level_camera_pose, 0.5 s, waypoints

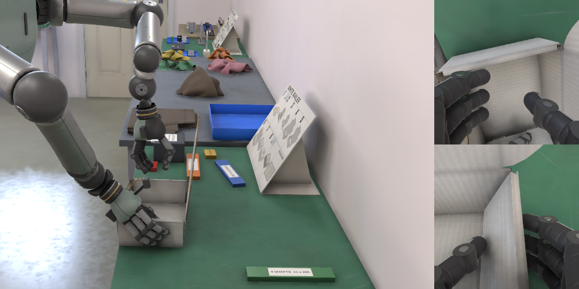R -124 717 1276, 74 67 1, 3 -2 -100, 33, tips 0 -30 145, 23 22 147, 0 21 146, -23 21 146. L -153 622 1491, 16 99 -3, 95 -17 -26, 36, tips 0 27 145, 23 -26 147, 0 -26 147, -23 -26 146. Base. Camera 758, 1 35 94, 100 -4 0
R469679569574567501503498400033t500500500i500500500m500500500r500500500 L462656623516599497595483474036t500500500i500500500m500500500r500500500 B500500500

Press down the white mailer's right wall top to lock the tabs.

R469680569575567501503498400032t500501500i500498500 L465653604498596471576520561035t500500499
